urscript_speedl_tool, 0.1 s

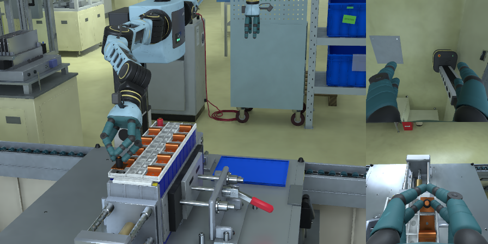R -178 480 1160, -18 71 -68, -97 0 25, 0, tips 18 -6 130, 19 5 131, -19 14 130, -19 -15 130. L 304 397 2349, 0 100 0, -25 0 -97, 112, tips 19 66 131, 19 -66 131, -19 -66 131, -19 66 131. Base. Camera 734, -1 33 94, 100 3 0

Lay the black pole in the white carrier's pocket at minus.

speedl(in_tool([0.000, 0.000, 0.000, 0.00, 0.00, 0.00]), a=5) # right
rq_move(255) # right
set_thumb([0.000, 0.000, 0.000]) # right
set_index([0.000, 0.000, 0.000]) # right
set_middle([0.000, 0.000, 0.000]) # right
set_ring([0.000, 0.000, 0.000]) # right
speedl(in_tool([0.000, 0.000, 0.000, 0.00, 0.00, 0.00]), a=5) # left
rq_move(0) # left
set_thumb([0.000, 0.000, 0.000]) # left
set_index([0.000, 0.000, 0.000]) # left
set_middle([0.000, 0.000, 0.000]) # left
set_ring([0.000, 0.000, 0.000]) # left
set_base([0.000, 0.000, 0.00])
